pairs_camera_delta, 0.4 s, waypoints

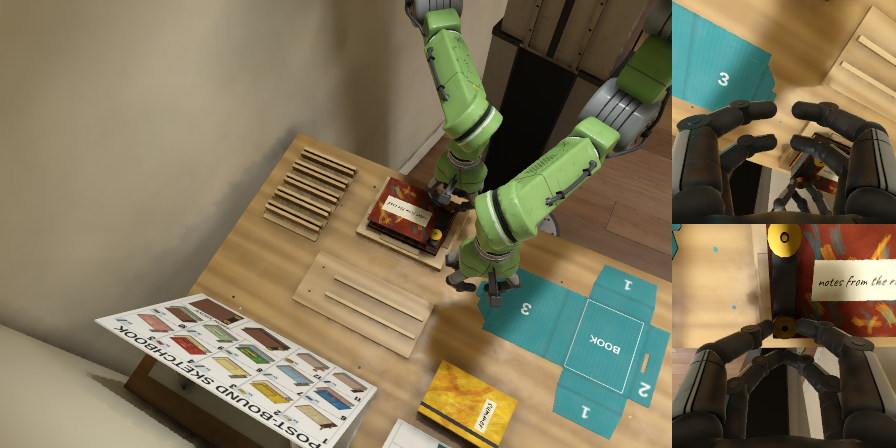R 244 -53 1062, 9 45 89, -88 -38 28, 19, tips 18 -16 146, 18 19 146, -18 4 146, -18 -7 146. L 258 102 931, 10 45 89, -99 -2 12, 12, tips 18 14 131, 18 -14 131, -18 -14 131, -18 14 131. Base. Camera 1014, -9 -45 -89

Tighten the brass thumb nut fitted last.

R: position x=+5 y=+4 z=-2 rotation rx=+2.0 ry=+11.2 rz=+22.3 grip=-15 thumb thumb_x=+0 thumb_y=+8 thumb_z=-3 index index_x=+0 index_y=-11 index_z=-4 middle middle_x=+0 middle_y=-11 middle_z=-5 ring ring_x=+0 ring_y=+10 ring_z=-5 | L: position x=+0 y=+1 z=+0 rotation rx=+0.1 ry=-0.2 rz=+0.2 grip=-1 thumb thumb_x=+0 thumb_y=+1 thumb_z=+0 index index_x=+0 index_y=+0 index_z=+0 middle middle_x=+0 middle_y=+0 middle_z=+0 ring ring_x=+0 ring_y=+0 ring_z=+0 | base forward=+0 left=+0 turn_left=+0.0
